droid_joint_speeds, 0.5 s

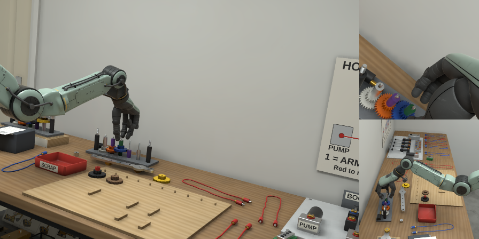R joints 11 45 66 11 -75 -17, 837 -90 94, 0 0 -100, 99 12 0, 34, tips 19 30 148, 31 83 150, 8 83 150, -13 48 79. Torso joints 641. Base. Camera -389 -1023 439, 86 48 -17, 50 -86 12

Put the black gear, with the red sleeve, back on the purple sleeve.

[0.15, -0.22, 0.71, 0.07, -0.50, -0.03, 0.71, 0.000, 0.000, 0.000, 0.000, 0.000, 0.000, 0.000, 0.000, 0.000, 0.000, 0.000, 0.000, 0.000, 0.000, 0.000, 0.000]
